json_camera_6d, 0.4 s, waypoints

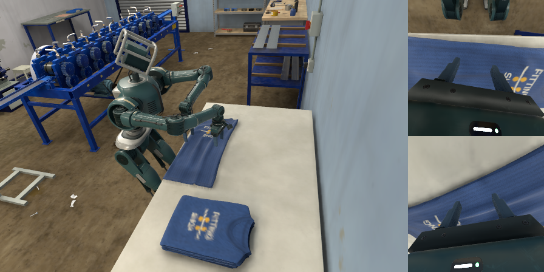R 89 29 1576, 6 81 58, -47 53 -70, 70. L -92 3 1637, 7 81 58, 47 -55 70, 70. Base. Camera 1817, -7 -81 -58
{"right": {"position": [0.089, 0.029, 1.576], "rotation": [0.878, 0.229, -0.420, -0.474, 0.535, -0.700], "gripper": 0.070}, "left": {"position": [-0.092, 0.003, 1.637], "rotation": [-0.882, -0.219, 0.417, 0.465, -0.546, 0.697], "gripper": 0.070}, "base": [0.000, 0.000, 0.000]}

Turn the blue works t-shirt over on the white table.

{"right": {"position": [0.091, 0.071, 1.611], "rotation": [0.950, 0.129, -0.285, -0.306, 0.571, -0.762], "gripper": 0.070}, "left": {"position": [-0.091, 0.048, 1.665], "rotation": [-0.951, -0.118, 0.286, 0.300, -0.579, 0.758], "gripper": 0.070}, "base": [0.000, 0.000, 0.000]}
